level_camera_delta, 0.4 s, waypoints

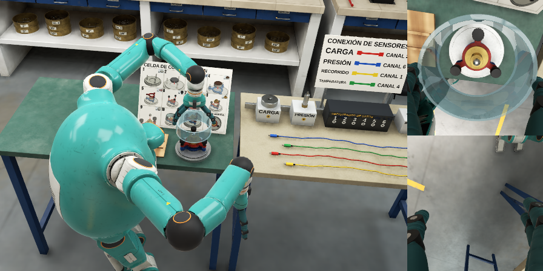R 146 1097 836, 0 100 0, -42 0 91, 126, tips 0 -75 146, 12 74 147, -12 74 147. L 3 1093 1325, -1 100 1, 100 1 1, 126, tips 0 85 140, 12 -79 144, -12 -79 144. Base. Camera 1260, 3 66 75, 100 -4 0

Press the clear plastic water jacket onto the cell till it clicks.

R500499500i500500500m500500500 L500516500500500500500t500484507i500514505m500514505 B501500500
